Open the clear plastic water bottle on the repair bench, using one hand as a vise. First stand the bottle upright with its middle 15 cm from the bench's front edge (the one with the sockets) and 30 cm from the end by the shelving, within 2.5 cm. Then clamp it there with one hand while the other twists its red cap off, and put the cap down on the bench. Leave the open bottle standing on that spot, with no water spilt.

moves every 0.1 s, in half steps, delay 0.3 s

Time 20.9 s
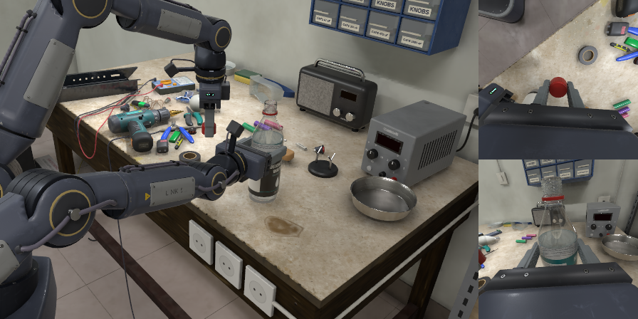C529 R520618477558507581581500442071e439590372 L485620492500600500493500600033e433535439

L499570497
L498560499
L498548499
L499538497
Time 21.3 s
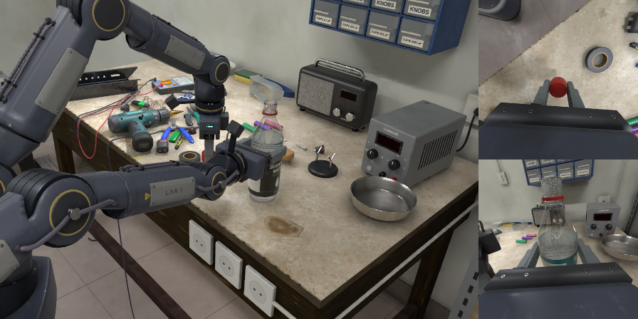C529 R520618477558507581581500442071e439590372 L485640492500600500493500600033e439540442

L498526499
L498516499
L500508500
hold
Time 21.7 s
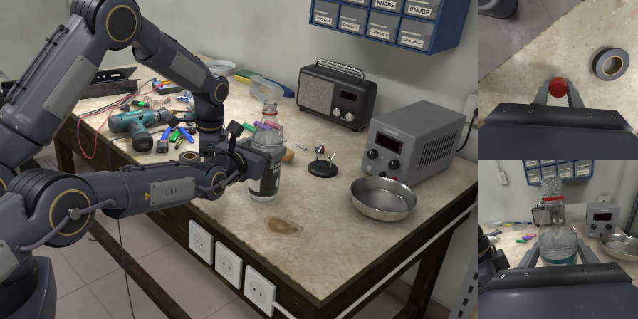C529 R520618477558507581581500442071e439590372 L485651492500600500493500600033e443544445

hold
L498498499
hold
hold
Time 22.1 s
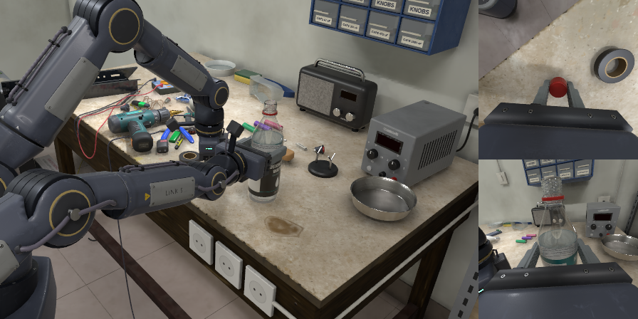C529 R520618477558507581581500442071e439590372 L485652492500600500493500600033e444545445

hold
R499498497500500500526 L498498499500500500525
hold
hold
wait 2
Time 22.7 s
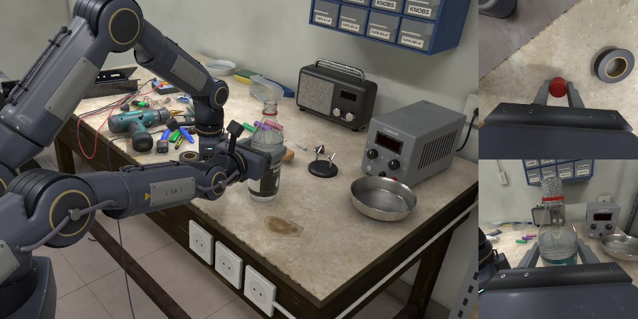C529 R520618477558507581581500442071e439590372 L484652492500600500493500600033e444545445

hold
R495496496 L499494497
R489494486 L499480497
R478494470 L499462497
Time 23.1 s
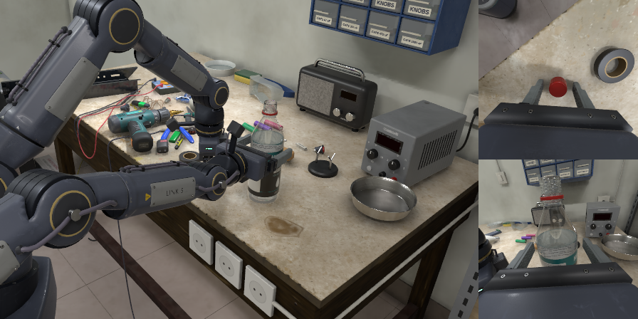C529 R520619477558508581581500442097e439590372 L485652492500600500493500600058e444545445

R462492452 L495438496
R451492434 L490422489
R441490421 L482408481
R439492416 L475406473
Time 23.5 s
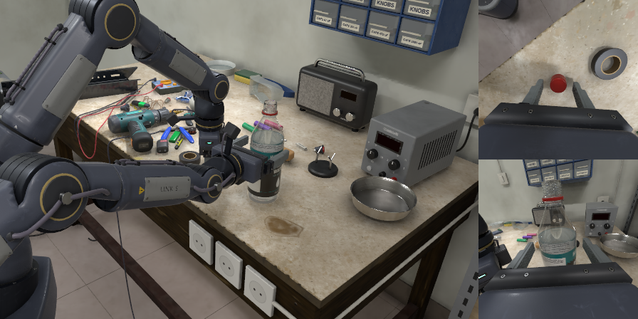C529 R518618475558507581581500442097e437584371 L485649492500600500493500600058e442544444

R444492424 L470418469
R456494441 L471438472500498500500
R475496467 L481466483
R492498488 L494488493
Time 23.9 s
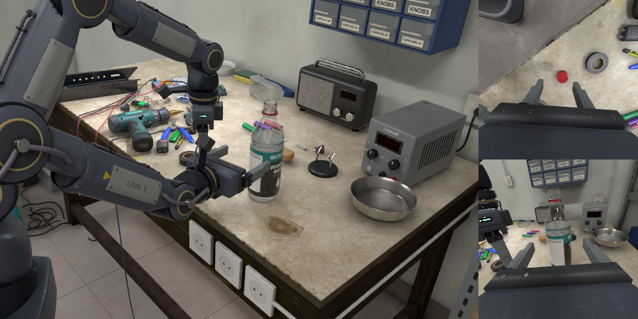C529 R505617457558507581581500442097e429564367 L481629488500600500493500600058e433534439

hold
hold
hold
hold
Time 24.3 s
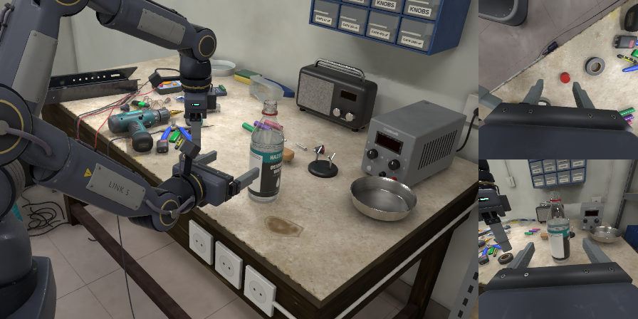C529 R501616451558508581581500442097e426557364 L478623485500600500492500600058e426530436

hold
hold
hold
hold
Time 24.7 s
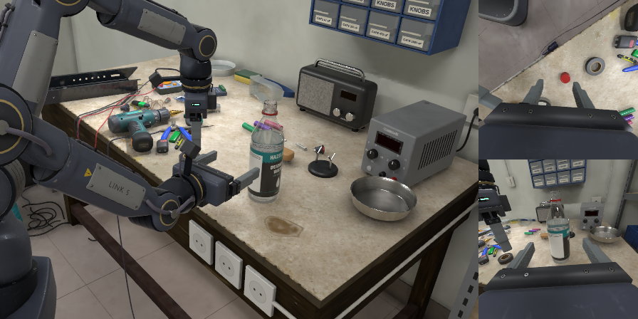C529 R501616451558508581581500442097e426557364 L478623485500600500492500600058e426530436

hold
hold
hold
hold
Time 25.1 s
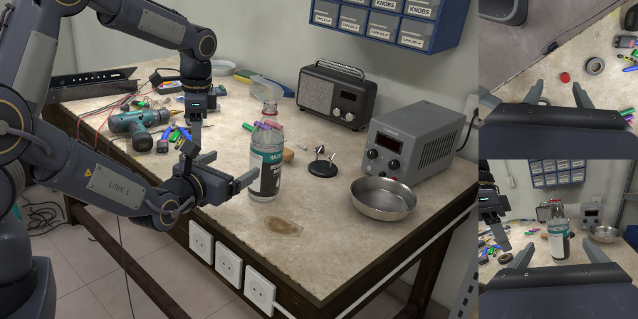C529 R501616451558508581581500442097e426557364 L478623485500600500492500600058e426530436

done
